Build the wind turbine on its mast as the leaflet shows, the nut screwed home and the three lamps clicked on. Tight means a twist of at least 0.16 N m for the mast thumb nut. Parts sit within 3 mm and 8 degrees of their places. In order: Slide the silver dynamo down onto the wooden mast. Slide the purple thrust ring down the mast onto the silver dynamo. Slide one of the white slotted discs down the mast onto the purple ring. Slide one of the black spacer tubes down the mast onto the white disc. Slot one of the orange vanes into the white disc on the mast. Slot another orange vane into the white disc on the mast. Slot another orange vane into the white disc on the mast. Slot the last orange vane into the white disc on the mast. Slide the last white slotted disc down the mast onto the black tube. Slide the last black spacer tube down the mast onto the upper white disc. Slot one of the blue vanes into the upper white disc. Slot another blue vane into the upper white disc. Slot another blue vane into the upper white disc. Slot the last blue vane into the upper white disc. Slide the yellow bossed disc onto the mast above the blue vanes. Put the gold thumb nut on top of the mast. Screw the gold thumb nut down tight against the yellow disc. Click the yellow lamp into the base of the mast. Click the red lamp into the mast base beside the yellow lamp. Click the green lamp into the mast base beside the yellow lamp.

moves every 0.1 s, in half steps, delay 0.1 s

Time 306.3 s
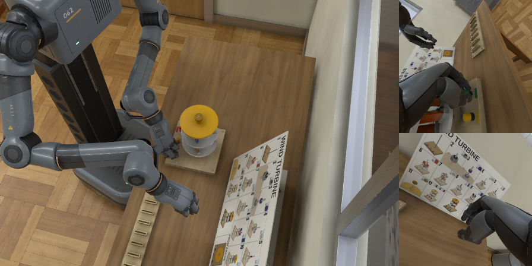C560 R486796357503600500591497459023t516527624i525567624m506566625r487540567e374757385 L474823419539592505480504598007t517465623i524442625m506440625r486457556e458776528

hold
hold
hold
L502504502
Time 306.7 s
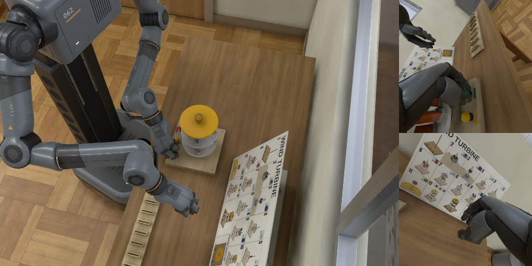C560 R486796357503600500591497459023t516527624i525567624m506566625r487540567e374757385 L474824419539592505480504598007t517465623i524442625m506440625r486457556e458776528

L502506502
L500508502
L498508502t502488496m500506497
L500508502t502486496i500507498m500507497
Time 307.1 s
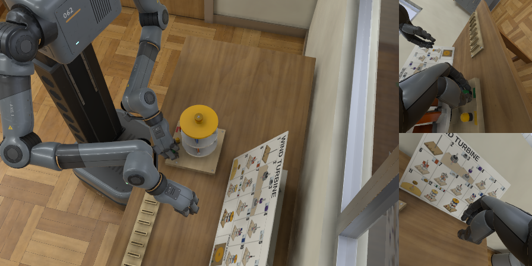C560 R486796357503600500591497459023t516527624i525567624m506566625r487540567e374757385 L474824419539592504480504598007t517465623i524442625m506440625r486457556e458776528

L500510500t503485495m500508496
hold
L500508502
hold
hold
